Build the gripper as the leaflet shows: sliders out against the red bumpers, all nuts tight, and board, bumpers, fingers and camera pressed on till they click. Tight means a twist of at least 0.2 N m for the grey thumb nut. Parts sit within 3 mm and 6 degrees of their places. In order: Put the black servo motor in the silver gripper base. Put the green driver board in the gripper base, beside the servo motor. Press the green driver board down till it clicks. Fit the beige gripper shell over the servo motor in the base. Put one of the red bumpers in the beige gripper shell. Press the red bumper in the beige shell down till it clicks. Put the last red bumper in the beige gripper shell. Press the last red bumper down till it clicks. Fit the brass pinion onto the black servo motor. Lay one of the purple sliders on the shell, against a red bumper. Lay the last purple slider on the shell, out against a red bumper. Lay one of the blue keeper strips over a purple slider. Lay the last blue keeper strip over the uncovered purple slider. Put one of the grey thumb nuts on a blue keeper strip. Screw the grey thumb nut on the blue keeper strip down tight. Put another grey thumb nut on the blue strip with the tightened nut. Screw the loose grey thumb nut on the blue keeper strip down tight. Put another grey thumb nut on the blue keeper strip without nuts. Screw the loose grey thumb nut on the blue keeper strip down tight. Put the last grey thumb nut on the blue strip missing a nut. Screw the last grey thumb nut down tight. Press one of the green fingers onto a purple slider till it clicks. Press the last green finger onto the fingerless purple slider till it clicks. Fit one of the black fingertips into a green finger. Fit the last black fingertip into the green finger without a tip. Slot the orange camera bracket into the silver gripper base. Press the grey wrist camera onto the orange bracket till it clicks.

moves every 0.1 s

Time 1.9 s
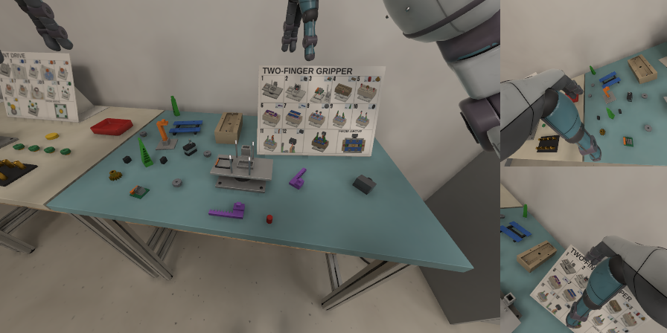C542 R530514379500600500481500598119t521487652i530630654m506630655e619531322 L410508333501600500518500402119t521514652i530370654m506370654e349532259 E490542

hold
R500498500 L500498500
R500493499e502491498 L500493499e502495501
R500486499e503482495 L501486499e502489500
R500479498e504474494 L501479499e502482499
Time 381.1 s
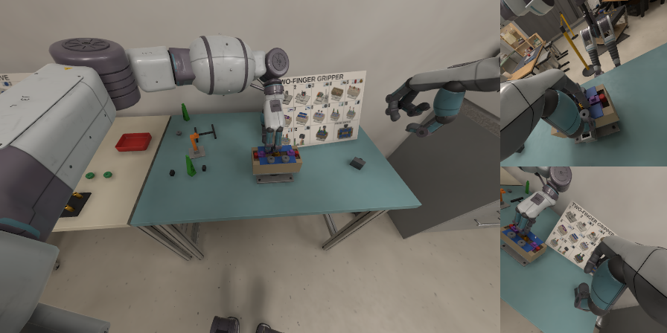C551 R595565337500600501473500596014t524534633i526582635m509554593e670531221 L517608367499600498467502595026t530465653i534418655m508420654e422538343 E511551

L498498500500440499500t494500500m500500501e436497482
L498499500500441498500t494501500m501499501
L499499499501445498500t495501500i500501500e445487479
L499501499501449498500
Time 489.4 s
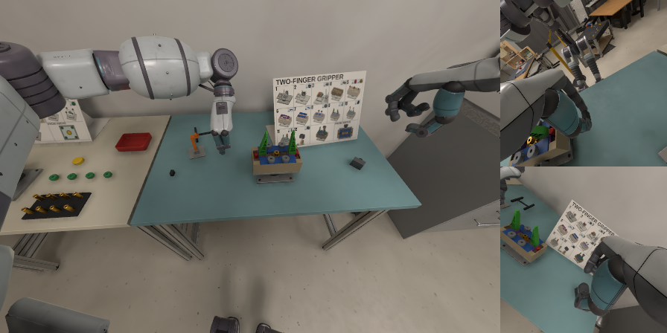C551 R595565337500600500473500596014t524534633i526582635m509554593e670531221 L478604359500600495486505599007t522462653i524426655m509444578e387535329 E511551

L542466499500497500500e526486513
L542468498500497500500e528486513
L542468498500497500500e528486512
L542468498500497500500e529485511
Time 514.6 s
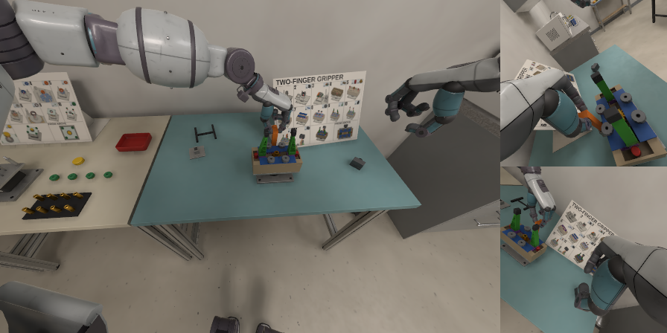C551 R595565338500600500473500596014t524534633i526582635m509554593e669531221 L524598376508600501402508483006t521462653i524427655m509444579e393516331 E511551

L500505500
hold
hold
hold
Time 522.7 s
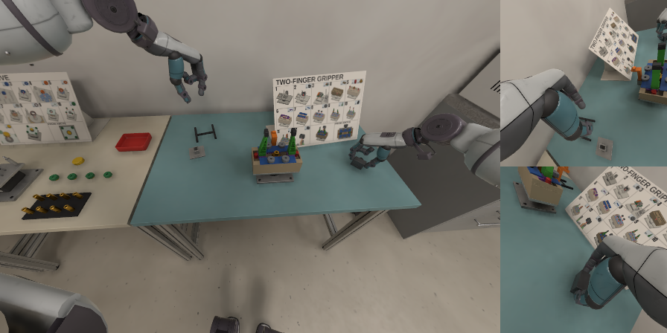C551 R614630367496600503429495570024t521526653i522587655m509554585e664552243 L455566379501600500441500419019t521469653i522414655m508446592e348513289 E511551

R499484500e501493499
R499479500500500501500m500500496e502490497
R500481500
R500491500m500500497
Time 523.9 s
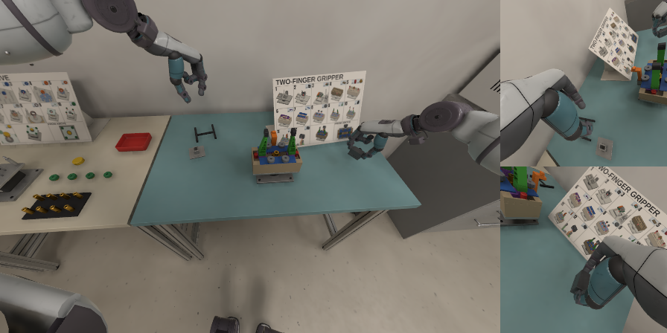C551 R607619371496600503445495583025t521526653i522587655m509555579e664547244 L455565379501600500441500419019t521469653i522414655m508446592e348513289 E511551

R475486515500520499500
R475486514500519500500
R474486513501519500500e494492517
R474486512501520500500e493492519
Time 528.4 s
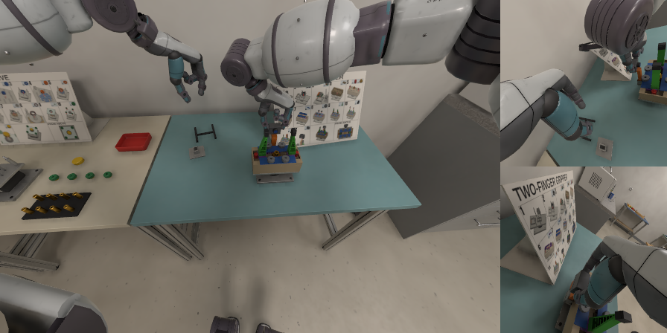C551 R523596377502600501600498508025t521526653i522587655m509556578e586510318 L455565379501600500441500419019t521469653i522414655m508446592e348513289 E511551

R500504500
R500507500
R500507500
hold
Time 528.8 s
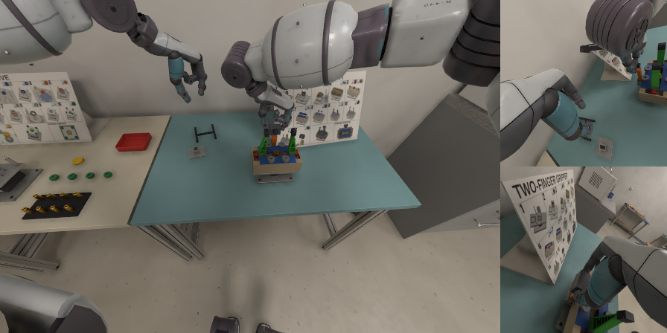C551 R523597377502600501600498508025t521526653i522587655m509556578e586511318 L455565379501600500441500419019t521469653i522414655m508446592e348513289 E511551

hold
Rt501508499i501492499
Rt499500500i500499500
Rt500499500i500501500
hold
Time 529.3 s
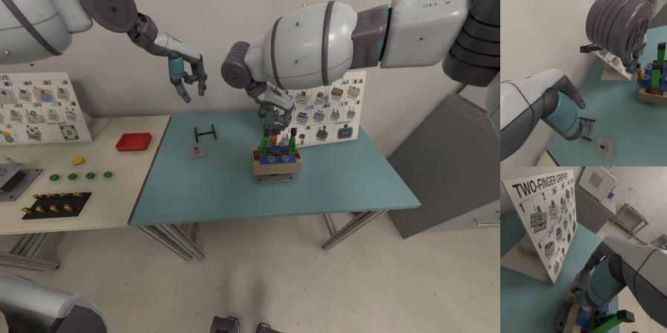C551 R523597377502600501600498508027t521525653i522588655m509556578e586511318 L455565379501600500441500419019t521469653i522414655m508446592e348513289 E511551

Rt500499500i500501500
R500498501i500501500
R500485500t500495500i499505500m500500501
R501471500500498500500t500492500i499509500m500499506e500473493 Le500500500
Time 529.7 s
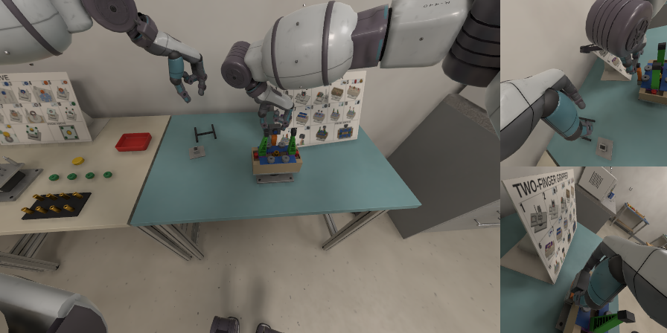C551 R522596377502600501600498508030t521523653i522590655m509556578e586511318 L455565379501600500441500419019t521469653i522414655m508446592e348513289 E511551

R505464497500492500500t500494500i499507500m500499507e505458486
R510466493499486500500t500498500i500504500m500500507e517468484
R517472490499482501500m500500508e532481481
R522477489500481501500m500500507e539486478
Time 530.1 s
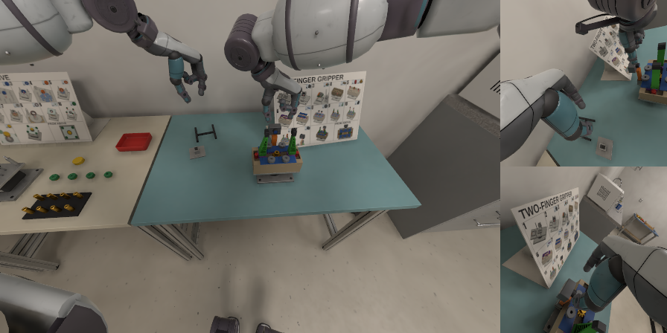C551 R526583375502600500597498524038t521518653i521597655m509555587e593499312 L455566379501600500441501419019t521469653i522414655m508446592e348513289 E511551

R526480487500481501500m500499506
R526483485500481500500
R526483485500481500500
R526486484499481500500
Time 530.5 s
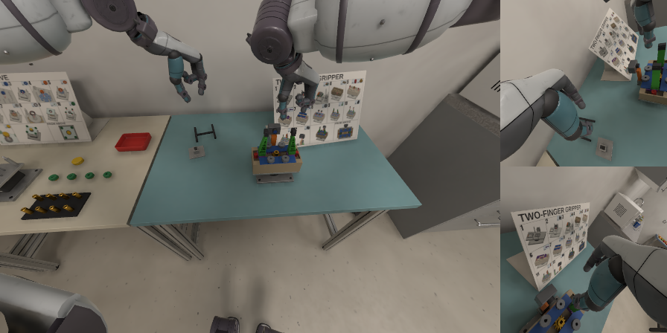C551 R536575370501600501587498550038t521518653i521597655m509554593e609493301 L455565379501600500441500419019t521469653i522414655m508446592e347513289 E511551

R528487484499481501500e542493466
R529488484500482501500
R530488484500482501500
R529489484500481500500
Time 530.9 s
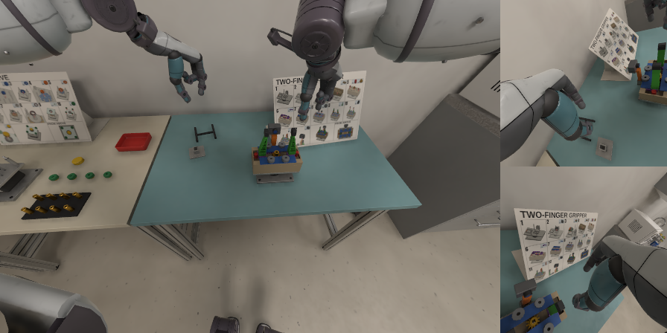C551 R548570363500600501571499571037t521518653i521597655m509554593e627492288 L455565379501600500441500419019t521469653i522414655m508446592e348513289 E511551

R529490484500481500500e541506459
R529490484500481500500e539505456
R529491484499481501500
R529492483499481501500
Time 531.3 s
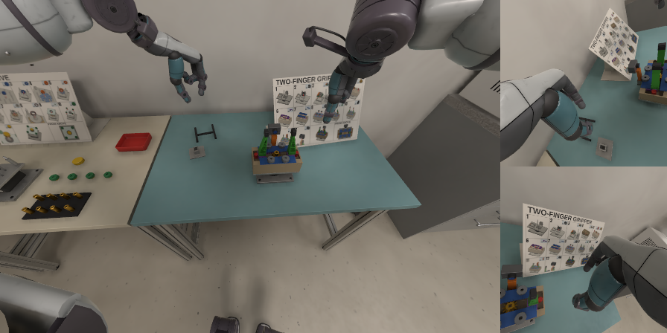C551 R560566357501600501549499587037t521518653i521597655m509554593e643495271 L455566379501600500441500419019t521469653i522414655m508446592e348513289 E511551

R530492483500482501500
R530492484500482500500
R530492484499481500500e528516452
R529493483499481500500
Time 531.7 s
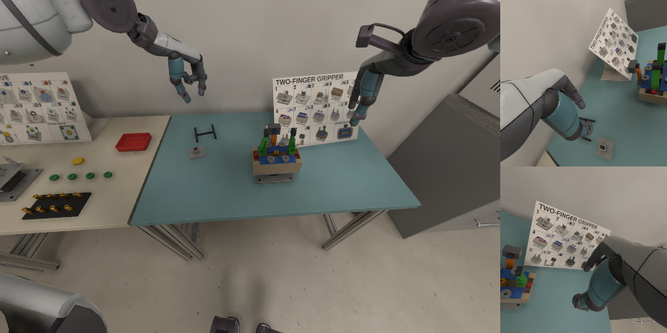C551 R572563350501600501525499597037t521518653i521597655m509554593e656502252 L455565379501600500441500419019t521469653i522414655m508446592e347513289 E511551

R529493483500481501500
R530494483500481501500
R531493484500481501500
R530494484499482500500
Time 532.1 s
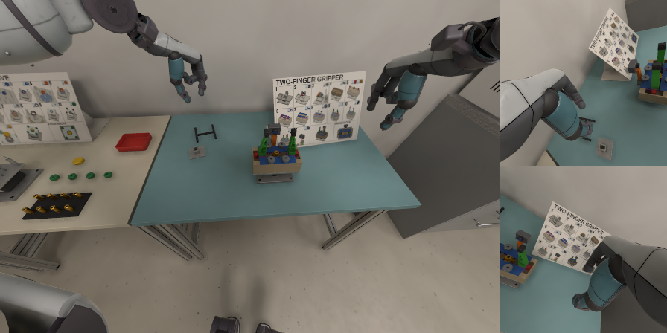C551 R584560344500600501498499600037t521518653i521597655m509554593e665511233 L455566379501600500441500419019t521469653i522414655m508446592e348513289 E511551

R530494484499482500500
R528497484499482500500
R520511489500487500500e505513475
R510524495500493500500e503511487
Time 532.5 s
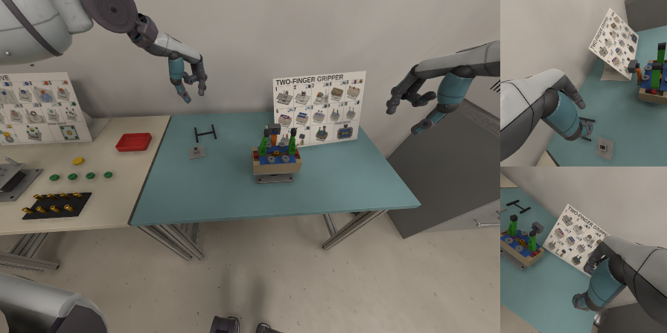C551 R594560338500600501475499597037t521518653i521597655m509554593e668519220 L455566379501600500441500419019t521469653i522414655m508446592e347513289 E511551

R502521499e501506496
hold
R500501500
hold
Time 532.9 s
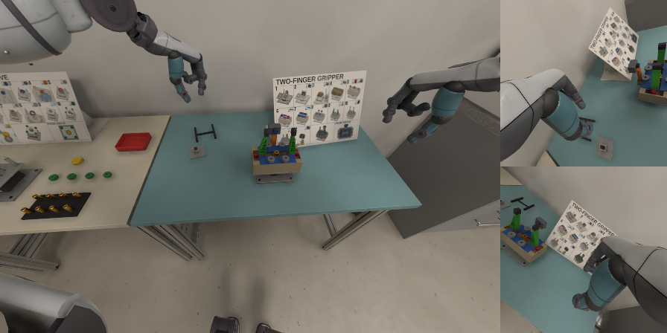C551 R595565337500600501473499596037t521518653i521597655m509554593e669520218 L455565379501600500441500419019t521469653i522414655m508446592e348513289 E511551

hold
hold
R500500501
hold
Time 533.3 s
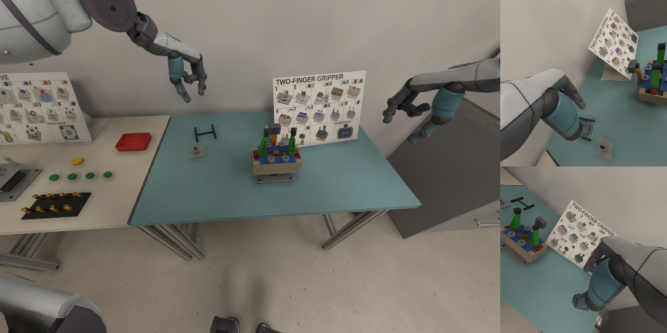C551 R595565337500600501473499596037t521518653i521597655m509554593e669520218 L455565379501600500441500419019t521469653i522414655m508446592e348513289 E511551

hold
hold
hold
hold
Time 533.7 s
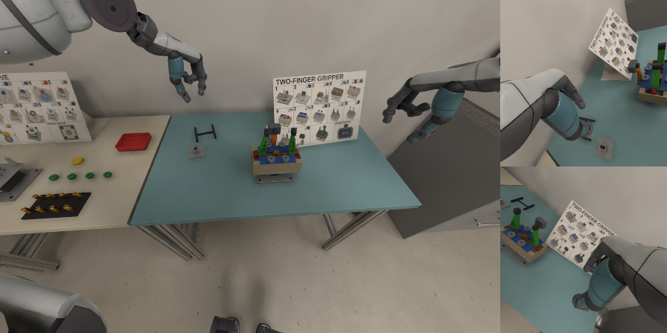C551 R595565337500600501473499596037t521518653i521597655m509554593e669520218 L455565379501600500441500419019t521469653i522414655m508446592e348513289 E511551

hold
hold
hold
hold
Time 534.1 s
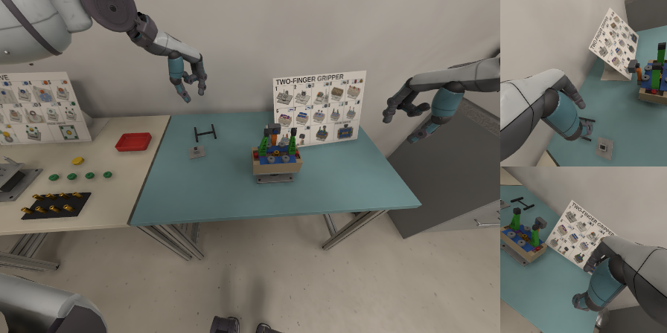C551 R595565337500600501473499596037t521518653i521597655m509554593e669520218 L455565379501600500441500419019t521469653i522414655m508446592e348513289 E511551

done
